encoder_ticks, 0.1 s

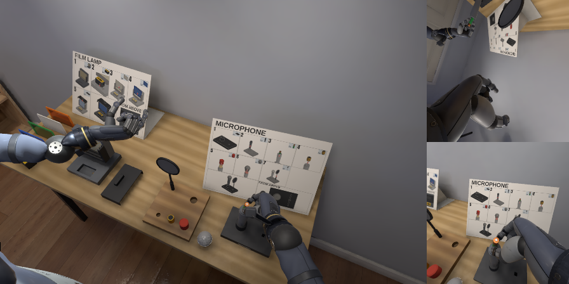R joints 23 58 -46 109 50 -33 53, 516 -194 988, 5 55 -83, 100 1 6, 2, tips 15 34 124, 16 58 125, 7 45 63, -10 43 56, -22 42 51. L joints 63 72 -87 127 -51 -27 4, 558 200 1222, 95 0 31, -12 92 36, 39, tips 16 -10 124, 15 -84 125, 6 -43 74, -10 -40 66, -22 -40 59. Torso joints 843. Camera 136 -241 1776, 57 25 -78, 41 -91 1
2314,2712,1528,3290,2618,1675,2656,2,15,34,124,16,58,125,7,45,63,-10,43,56,-22,42,51,2763,2868,1058,3495,1469,1736,2094,39,16,-10,124,15,-84,125,6,-43,74,-10,-40,66,-22,-40,59,843

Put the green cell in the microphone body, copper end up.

2321,2713,1528,3295,2622,1659,2659,0,16,48,119,18,45,120,7,45,63,-10,43,56,-22,42,51,2763,2868,1058,3495,1470,1736,2094,39,16,-10,124,15,-84,125,6,-43,74,-10,-40,66,-22,-40,60,843
